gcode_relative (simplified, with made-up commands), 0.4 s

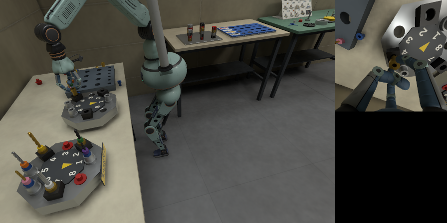R 378 398 999, -1 0 -100, -27 96 0, 32, tips 0 29 102, 18 10 147, -19 10 147. Base. Camera -53 1188 1437, -3 -77 -63, -100 8 -5

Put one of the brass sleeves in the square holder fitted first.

G91 G1 X0.2 Y-0.2 Z-19.0 A0.0 B0.0 C0.0 S16.9
